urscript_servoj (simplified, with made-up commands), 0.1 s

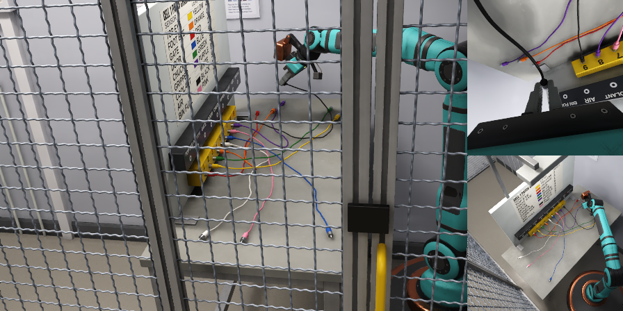R joints 20 -2 100 20 44 -31, 751 -195 177, 67 1 -74, -2 100 -1, 13. Camera -253 1452 901, 54 -70 -47, -82 -57 -9
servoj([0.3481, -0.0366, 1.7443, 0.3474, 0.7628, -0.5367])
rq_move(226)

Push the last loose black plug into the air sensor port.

servoj([0.2811, 0.0320, 1.6637, 0.4597, 0.8224, -0.7057])
rq_move(255)
